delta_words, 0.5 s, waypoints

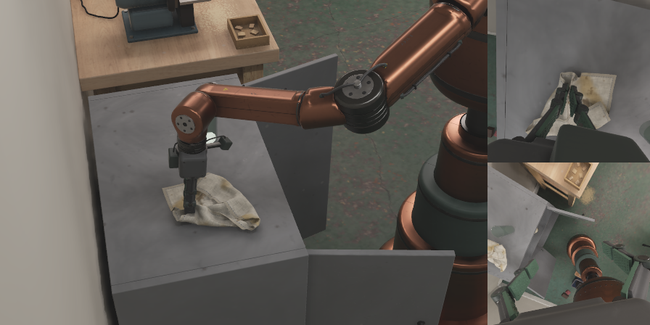R 166 851 1801, 0 100 0, 53 0 85, 138. L -161 1230 1234, -10 99 -2, -15 0 99, 7. Camera 2177, -2 67 75, 100 3 0

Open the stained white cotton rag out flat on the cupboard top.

R left 1 L down 8 close 7
